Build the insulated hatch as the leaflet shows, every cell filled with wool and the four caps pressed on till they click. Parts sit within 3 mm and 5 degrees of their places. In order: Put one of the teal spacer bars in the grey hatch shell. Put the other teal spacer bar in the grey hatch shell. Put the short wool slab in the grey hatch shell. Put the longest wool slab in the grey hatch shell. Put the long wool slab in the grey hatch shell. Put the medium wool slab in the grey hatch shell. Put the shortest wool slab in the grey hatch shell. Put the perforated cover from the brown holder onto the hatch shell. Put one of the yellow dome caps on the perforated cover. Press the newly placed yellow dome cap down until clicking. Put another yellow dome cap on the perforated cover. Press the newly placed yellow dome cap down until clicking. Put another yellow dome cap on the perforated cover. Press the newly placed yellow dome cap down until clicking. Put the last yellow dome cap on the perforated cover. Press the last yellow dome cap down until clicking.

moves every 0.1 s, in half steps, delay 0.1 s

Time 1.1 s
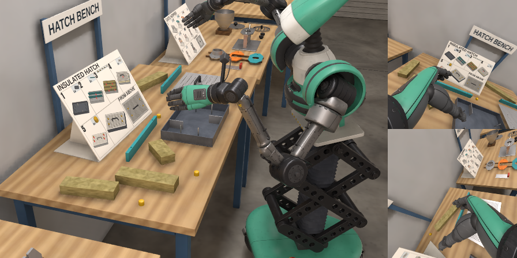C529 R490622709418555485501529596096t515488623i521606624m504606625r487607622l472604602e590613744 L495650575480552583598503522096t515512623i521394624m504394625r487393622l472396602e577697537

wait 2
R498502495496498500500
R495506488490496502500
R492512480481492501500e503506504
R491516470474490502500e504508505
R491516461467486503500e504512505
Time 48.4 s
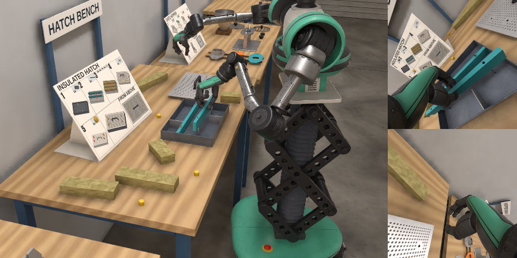C529 R486676765515593535417493555026t515526624i524567625m507567625r490540566l479539559e580627765 L513688634493597478595500468006t515464624i523443625m507443625r490457556l478458551e560664557

L500498500
hold
hold
hold
L498504499498496499500
L496510498497492501500
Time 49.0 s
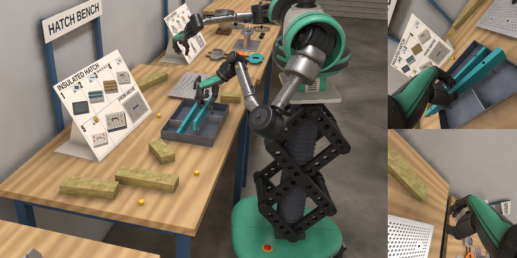C529 R486676765515593535417493555026t515526624i524567625m507567625r490540566l479539559e580627765 L513688634493597478595500468006t515464624i523443625m507443625r490457556l478458551e560665557

hold
hold
L502502501
L502506501t501481493i499507498m498512494
L500506500
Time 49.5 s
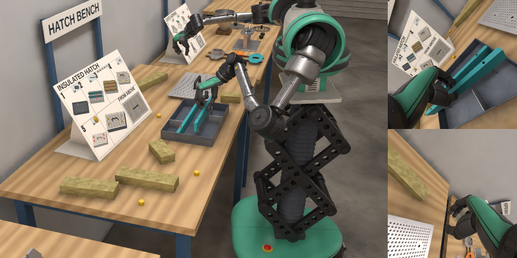C529 R486676765515593535417493555026t515526624i524567625m507567625r490540566l479539559e580627765 L513690634493597477596500471006t515464624i523443625m507443625r490457556l478458551e560665558

L501502498
L500502500
hold
L499502502
L498502499
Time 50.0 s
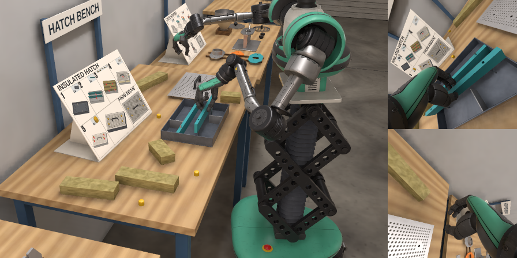C529 R487676765515593535417493555026t515526624i524567625m507567625r490540566l479539559e580627765 L513691634493597477596500471006t515464624i523442625m506443625r490457556l478458551e560665558

L498504499
L501504498500498500500
hold
hold
hold
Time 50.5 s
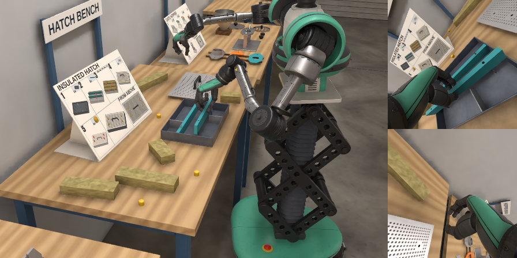C529 R487676765515593535417493555026t515526624i524567625m507567625r490540566l479539559e580627765 L513692634494597477596500472006t515464624i523443625m506443625r490457556l478458551e560665558

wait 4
L501500498
hold
hold
hold
L499510497498500499500
L499522497
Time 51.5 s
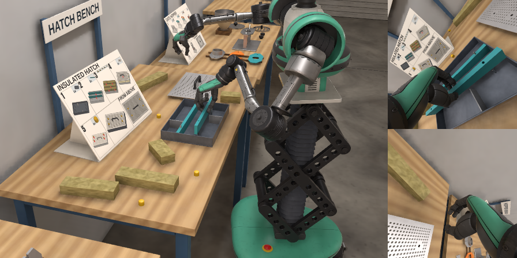C529 R487676765515593535417493555026t515526624i524567625m507567625r490540566l479539559e580627765 L513692634494597477596499472006t515464624i523442625m506443625r490457556l478458551e561665558

L501530498
L502534496
L502532496
L499528497
L499522497
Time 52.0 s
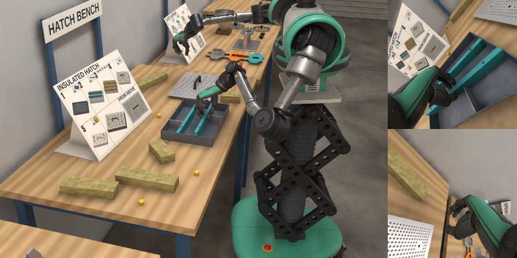C529 R487676765515593535417493555026t515526624i524567625m507567625r490540566l479539559e580627765 L513700634494597476596499472006t515464624i524442625m506443625r490457556l478458551e563667557

L499516497
hold
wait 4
Lt501491497i499504498m500506497
L500496496t499500500i500501500m500501500
L502492496t500501500i500499500m500499500
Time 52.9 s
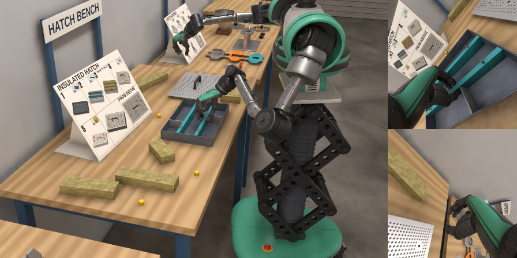C529 R487676765515593535417493555026t515526624i524567625m507567625r490540566l479539559e580627765 L513702634494597477596499472008t515465624i524442625m506442625r490457556l478458551e564667557

L501488498t500501500i500498500m500499500e492494498
L501474498t500502500i500498500m500498500
L501460498t500503500i500498500m500498500
L500444500t500508500i500493500m500492499r500502504l500501503
L499436502t500506500
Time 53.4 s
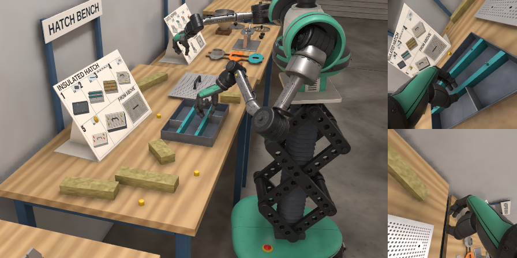C529 R487676765515593535417493555026t515526624i524567625m507567625r490540566l479539559e580627765 L513694633494597476596499472017t515470625i524437625m506437625r490458557l478458552e561665557

L502440501m500495500r500502507l501502505
L500452500l500501503
L500472500r500500504l500500503
L500488500r500500502l500500502
Lr500500502
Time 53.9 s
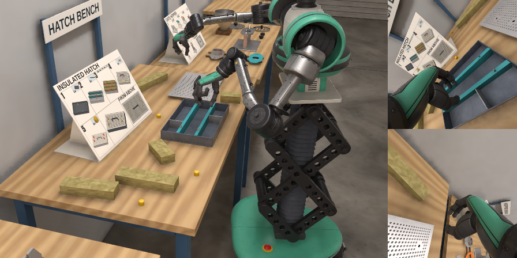C529 R487676765515593535417493555026t515526624i524567625m507567625r490540566l479539559e580627765 L513684634494597477596499472026t515473625i524433625m506432625r490460564l478460557e558664559

Lr500500502l501500501
Ll501500501
Lt500504501i500494502m500504498
Lt500516502i498482503m499516486l500501501
Lt500529500i497471500m499521470
Lt501532498i494472497m501517460
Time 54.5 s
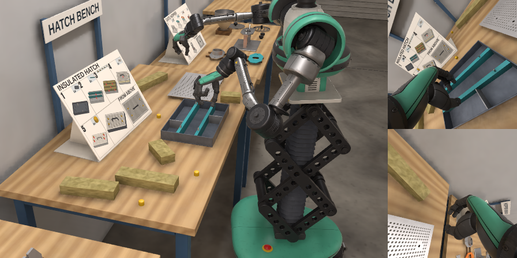C529 R487676765515593535417493555026t515526624i524567625m507567625r490540566l479539559e580627765 L513684634494597476596499472043t515490626i522414628m505449608r490460566l478461559e558664559

Lt500523497i494481496m501507467
Li495491497m501502485
Lt500504499m500501494
Lm500500497
hold
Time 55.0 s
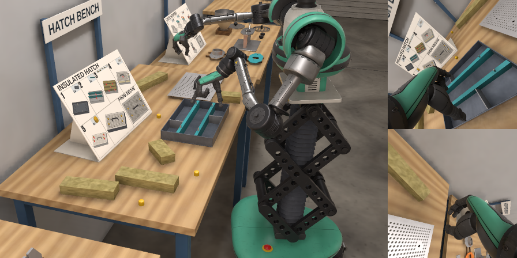C529 R487676765515593535417493555026t515526624i524567625m507567625r490540566l479539559e580627765 L513684634494597476596499472071t515512623i515396624m506457575r490460566l478461559e558664559

L499500497t500492502i500502501
L490496481504494500500t500487501i500508501
L478490461512488502500t500486501i500512501
L464486440519480503500t500495500i500506500e522484446
L455484427521476502500t500497500i500504500
L452482420524474501500t500494500i500505500m500500499
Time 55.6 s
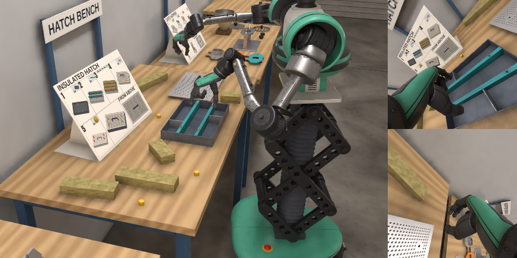C529 R487676765515593535417493555026t515526624i524567625m507567625r490540566l479539559e580627765 L507682625495599485598503482052t515499624i515407625m506457575r490460566l478461559e562662550

L452484420526472502500t500498500i500501500
L452488420525472504500i500501500
L453490421523472503500
L453494421523472503500m500500501
L453498421526472502500
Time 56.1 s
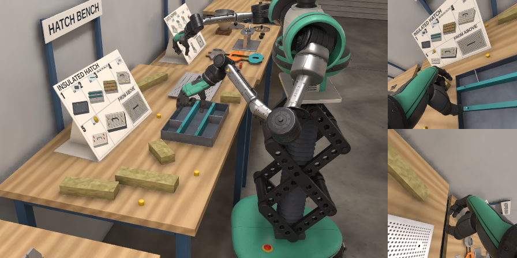C529 R487676765515593535417493555026t515526624i524567625m507567625r490540566l479539559e580627765 L495679605494600506600506507048t515496624i515410626m506457574r490460566l478461559e572657537

L453504421524472501500e534478466
L455506422523472503500e528480472
L454508424523472503500
L456512425523474503500
L457520427523474503500
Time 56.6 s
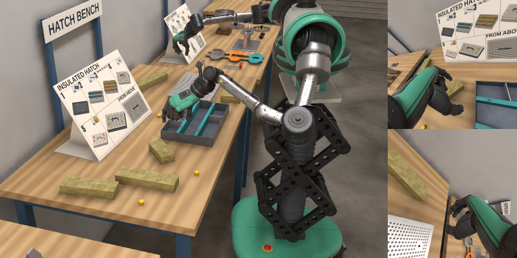C529 R487676765515593535417493555026t515526624i524567625m507567625r490540566l479539559e580627765 L483680586488596526594503533048t515496624i515410626m506457575r490460566l478461559e579653531

L460532434521476502500
L472546454515482501500
L485552476508490502500
L495536493
hold
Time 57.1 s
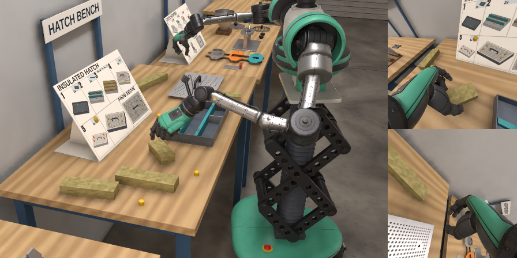C529 R486676765515593535417493555026t515526624i524567625m507567625r490540566l479539559e580627765 L475690574482591536588499547048t515496624i515410626m506457575r490460566l478461559e583656532

L500500500
hold
hold
L498516504
L495534504
L494542506
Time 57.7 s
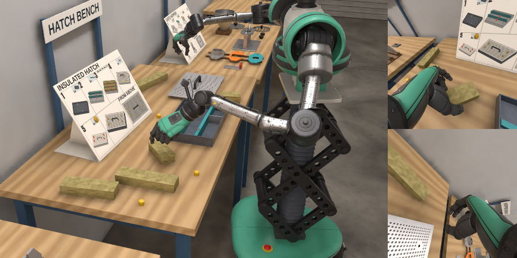C529 R487676765515593535417493555026t515526624i524567625m507567625r490540566l479539559e580627765 L475693574482591536588499547048t515496624i515410626m506457575r490460566l478461559e583657533

L494542506
L496538507
L497530505
L500518504
hold
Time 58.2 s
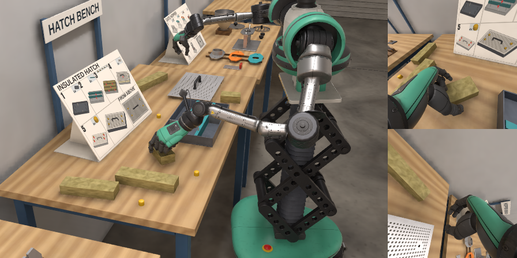C529 R486676765515593535417493555026t515526624i524567625m507567625r490540566l479539559e580627765 L474703576482591536588499547048t515496624i515410626m506457575r490460566l478461559e583660536

hold
hold
Lt500495500i500505500
L500500500498500499500t500489500i500511500
Lt500489500i500511500
Lt500490500i500510500
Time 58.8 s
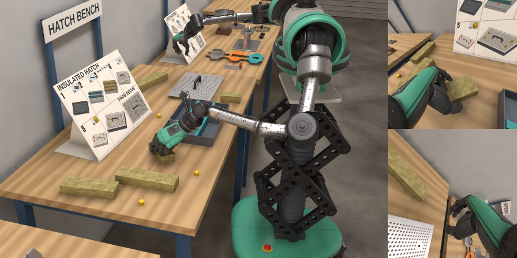C529 R487676765515593535417493555026t515526624i524567625m507567625r490540566l479539559e580627765 L474703576482592535588499547034t515487625i515419626m506457575r490460566l478461559e583660536

Lt500496500i500504500m500500499
Lt501489499i501512499m500500497r500500497l501499498
Lt501480496i502520496
Li502520496m500500497r500500497l501500497
L501490498t501477496i502523495m500500497r500500497l500500498
L501476498m500500497r500500497l500500498
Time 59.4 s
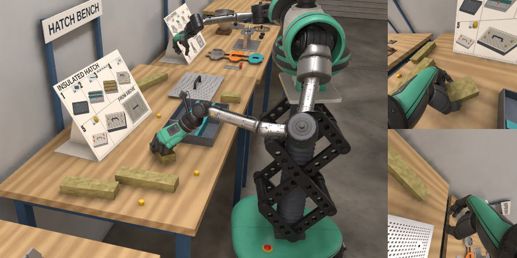C529 R486676765515593535417493555026t515526624i524567625m507567625r490540566l479539559e580627765 L474703576482592535588499547032t515486624i515422625m506456570r490460562l479460556e583660536

L500456500m500500497r500500497l500500498e494484486
L500436500m500500497r500500497l501499498e489478483
L500426500e488478485
L500430500m500500497r500499497l500499498e488482489
L500450500e489488492
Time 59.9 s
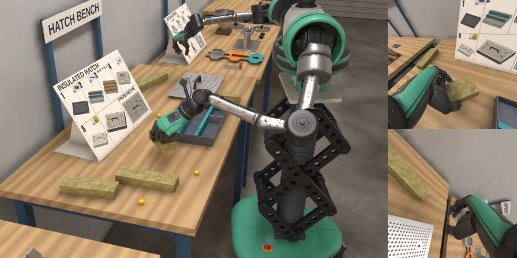C529 R486675765515593535417493555026t515526624i524567625m507567625r490540566l479539559e580627765 L474687576481592535588500547032t515486624i515422625m506456566r490459558l479459553e581656533

L500476500500500500500m500499497l500499498
hold
Lr499499499l500499499
hold
hold
L517496523500506500500
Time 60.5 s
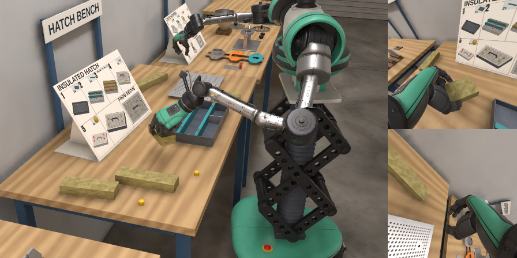C529 R487676765515593535417493555026t515526624i524567625m507567625r490540566l479539559e580627765 L474684576481592535588500547032t515486624i515422625m506455563r490458556l478458551e580655532

L534490547500514500500
L550486569500520500500
L558484583500524500500
L563484590501528498500
L563484590501528498500
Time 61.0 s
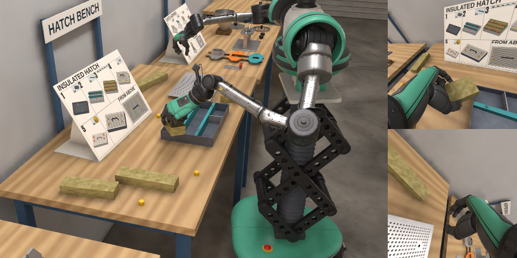C529 R487676765515593535417493555026t515526624i524567625m507567625r490540566l479539559e580627765 L486681593488592538595500531032t515486624i515422625m506455563r490458556l478458551e582656532

L563486590501528498500
L563488590501528498500
L562492589500528496500e484512517
L561496591499526493500e475516525
L561500591497526492500
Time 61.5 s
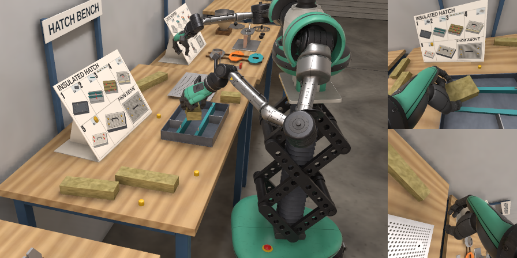C529 R487675765515593535417493555026t515526624i524567625m507567625r490540566l479539559e580627765 L503679617500592539600497507032t515486624i515422625m506455563r490458556l478458551e579659536

L560504593497526492500
L560506593496528491500
L560508593496526491500
L560510593497526489500
L557514589497526489500
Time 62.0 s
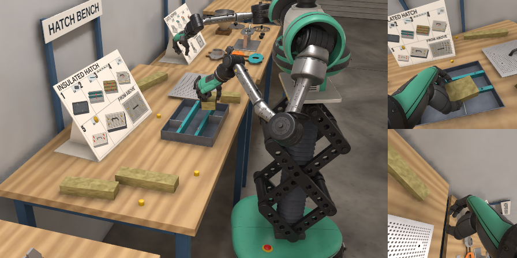C529 R487676765515593535417493555026t515526624i524567625m507567625r490540566l479539559e580627765 L519681641516593534598489484032t515486624i515422625m506455563r490458556l478458551e571667550

L542524570496520491500
L528532546498512495500
L514526521499506497500
L506510506
hold
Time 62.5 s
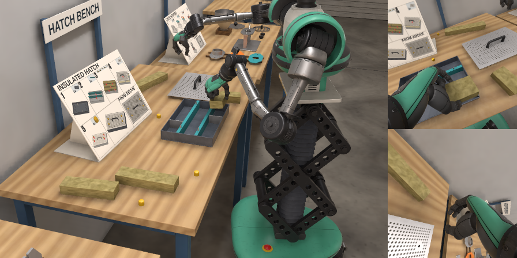C529 R487676765515593535417493555026t515526624i524567625m507567625r490540566l479539559e580627765 L526686652524593530595484474032t515486624i515422625m506455563r490458556l478458551e569670558

hold
hold
L502510501499500502500
L503518504499502502500
L501522503499502502500
L500518500
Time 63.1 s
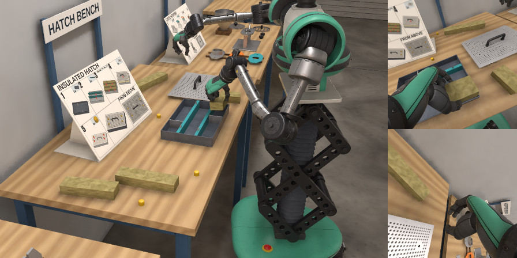C529 R487676765515593535417493555026t515526624i524567625m507567625r490540566l479539559e580627765 L526689652523593529595485473032t515486624i515422625m506455563r490458556l478458551e570670557

L500516500
L500512500
L498508504
L497506505
L502510505504500509500
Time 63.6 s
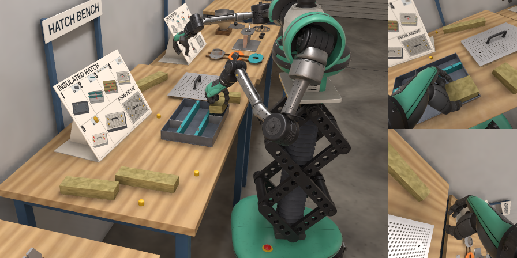C529 R487676765515593535417493555026t515526624i524567625m507567625r490540566l479539559e580627765 L526692653523593529595485473032t515486624i515422625m506455563r490458556l478458551e571671557

L505518498509500518500
L509524491513500518500
L509524491516500513500
L506516494512500507500
L501506498505500503500
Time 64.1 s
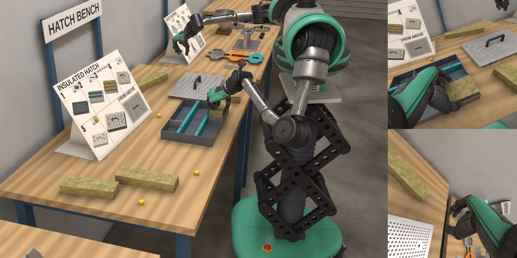C529 R487675765515593535417493555026t515526624i524567625m507567625r490540566l479539559e580627765 L527698652512592538596499472032t515486624i515422625m506455563r490458556l478458551e580670550

hold
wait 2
L501500498t502482497i502517497r500499500
Lt500494500i500506500
Lt500501500i500499500r500501500
Lt500501500i500499500r500501500
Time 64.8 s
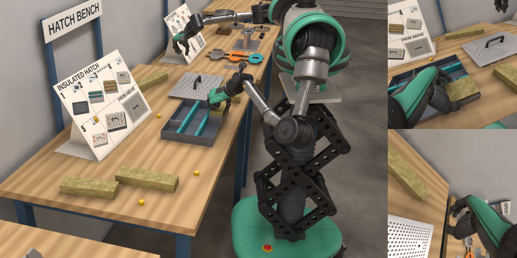C529 R487676765515593535417493555026t515526624i524567625m507567625r490540566l479539559e580627765 L527698652512592539596499472033t515487625i515421626m506455563r490458556l478458551e580670550

Lt500501500i500498500
Lt500502500i500498500
Lt500505500i500494500m500500502r500500501l500501501
Lt500506500i500492500m500501506r500502503l500500503
Lt500504500i500492500m500500506r500501506l500501504
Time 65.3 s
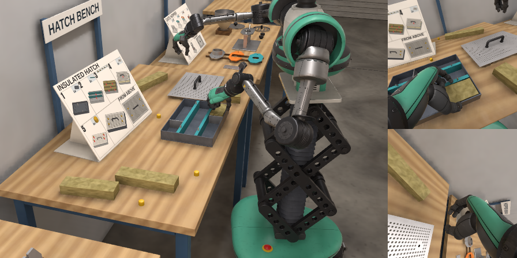C529 R487676765515593535417493555026t515526624i524567625m507567625r490540566l479539559e580627765 L527698652512592539596499473040t515491625i515416625m506456564r490459557l478458552e580670550

Lm500500506r500501504l501502506
Li500501500m500500505
Lm500501504r500500502l500500502
Lr500500502l500500502
L500498500m500500501r500500502
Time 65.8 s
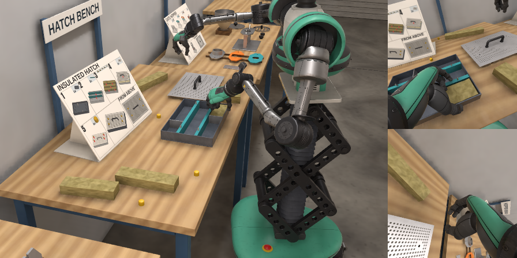C529 R487676765515593535417493555026t515526624i524567625m507567625r490540566l479539559e580627765 L527698652512592538596499473045t515494625i515412626m506457574r490460563l478460558e580670550

L500494500r500500502
L500492500r500500502l501501501
L500488500
L500470500
L500452500e477494501
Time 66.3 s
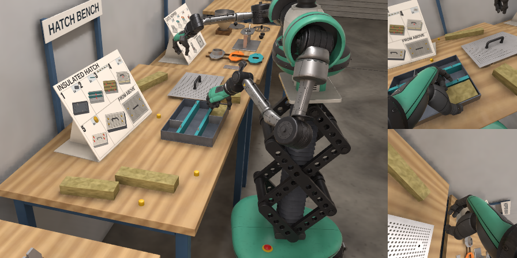C529 R487676765515593535417493555026t515526624i524567625m507567625r490540566l479539559e580627765 L527694652512592539596499473045t515494625i515412626m506457574r490460566l479461560e579670550

L500442500
L501446498
L502464501
L502486501
hold
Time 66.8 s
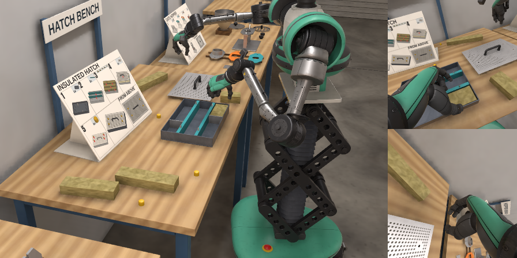C529 R487676765515593535417493555026t515526624i524567625m507567625r490540566l479539559e580627765 L527684652512592539596499473045t515494625i515412626m506456574r490460566l479461560e575669551

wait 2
Rt500499500i500503501m500499500
Rt500491502i499512503m499491494
Rt500477502i497525502m498481478
Rt500469500i494529499m499480463
Rt501472497i495525496m502489462
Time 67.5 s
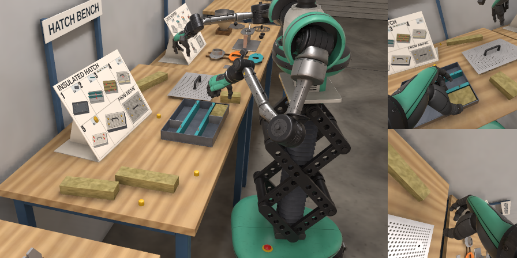C529 R487676765515593535417493555050t515505627i520592628m505547601r490540566l479539559e580627765 L527684652512592538596499473045t515494625i515412626m506456574r490460566l479461560e575669551

Ri495513496m501496474
Rm500499489
Rm500499496
Rm500500498
hold
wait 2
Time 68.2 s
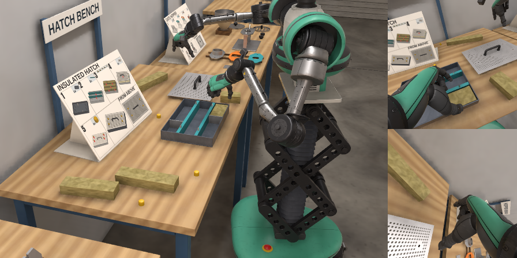C529 R487676765515593535417493555070t515488623i515602625m506544574r490540566l479539559e580627765 L527684652512592538596499473045t515494625i515412626m506456574r490460566l479461560e575669551

R484498487493500505500t500509501i500496500 L486480488497498501500
R464498474484500509500t500514501i500490500 L470464471493494501500
R445498462476500512500t500506502i500495501 L446468449489490499500
R434498454471500516500t500513502i500489501m500500498r500500498l500500499 L425484431485486499500
R429500451470502518500t500503499i500501499m500499500r500500499l500500501 L415490421482482500500
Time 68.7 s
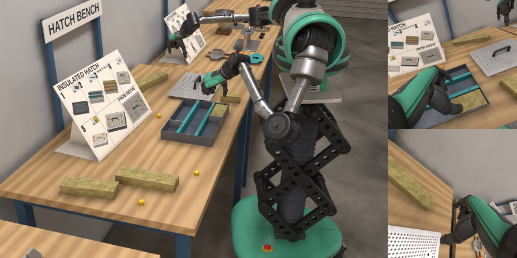C529 R476676757507598520417495556053t515500626i515592627m506544574r490540566l479539559e575631762 L517679642510594533598497479045t515494625i515412626m506456574r490460566l479461560e570665549

R429502451469502520500t500498499i500501499m500500501r500500501l500500501 L415490421482482500500
R430506452469500520500t499497499i499502499r500500501 L417490422482482500500
R429510454467500519500t500504500i500496500l500500499 L417490422482484500500
R428514456467500519500t501519500i501483501m500500497r500500497l500500497 L419490419482482500500
R428520457469502520500t500501499i500499499m500499500r500500499l501500500 L420492415480482499500
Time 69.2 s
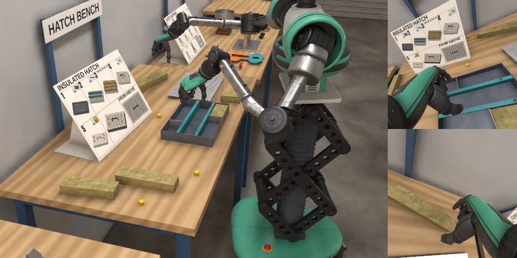C529 R457678744492599491419498558041t516508625i515586626m506544574r490540565l478539559e565638754 L495676621506598519600494495045t515494625i515412626m506456574r490460566l479461560e563659545

R429528458472502519500t500505499i500495499m500500499l501500500 L427492412479482500500
R436536462473502517500t499491499i499508499m500500501r500500502l500500501 L434492406479482500500e483468482
R457544475480502512500r500500501 L444494400479480500500e490468477
R478548486489500508500m500500501 L453494396479480500500
R494534494t500498500 L466496394479480500500
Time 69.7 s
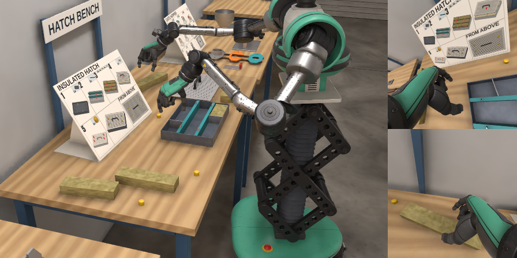C529 R443687735480594472419501559048t515504624i515590625m506543574r490540566l478539559e558644745 L479675595505600502599494513045t515494625i515412626m506456574r490460566l479461560e559651541

R500514500 L474498391479480500500
L485500388479480500500
L493500385479480500500
L502502386479482500500
L508502387480482499500
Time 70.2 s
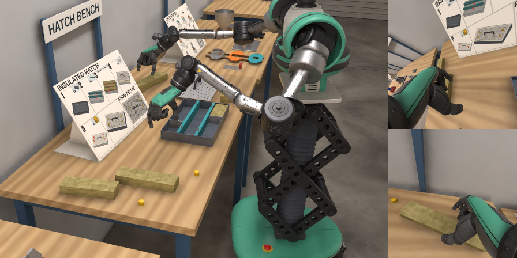C529 R443689735480594472419500559049t515503624i515590625m506543574r490540566l478539559e558645744 L475675565507599485595498531045t515494625i515412626m506456574r490460566l479461560e564645532

L514502388480482499500e531468462
L517504387480482499500e533466463
L517504387479482500500e533468468
L515504390480482499500e530470473
L513502403482484500500
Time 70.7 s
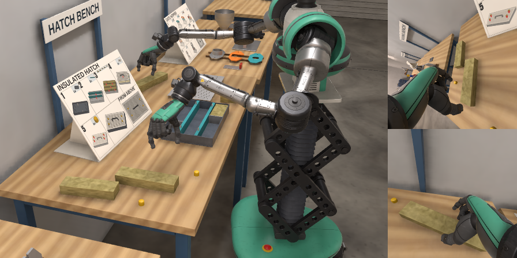C529 R443689735479594472419500559049t515503624i515590625m506543574r490540566l478539559e558645744 L479676535511595470589504546045t515494625i515412626m506456574r490460566l479461560e572637524

L510502421487486500500
L506502454
hold
hold
hold
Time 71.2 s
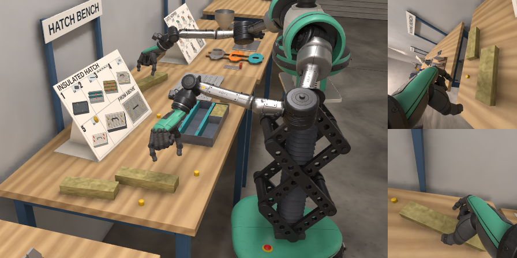C529 R443689735480594472419500559049t515503624i515590625m506543574r490540566l478539559e558645744 L481676524513593465586507551045t515494625i515412626m506456574r490460566l479461560e575635522

hold
hold
R498498499 L499498502
hold
R499498502
hold
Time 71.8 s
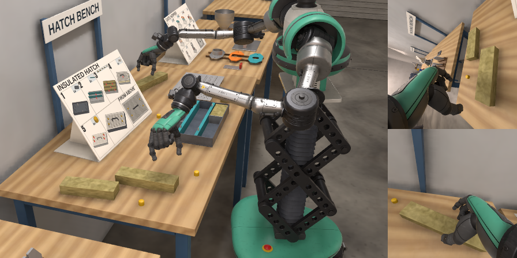C529 R443689735480594472419500559049t515503624i515590625m506543574r490540566l478539559e558645744 L480676525513593465586507551045t515494625i515412626m506456574r490460566l479461560e575635522

hold
R501516498
R499534497500502500500
R498546495e496508491
R496542495
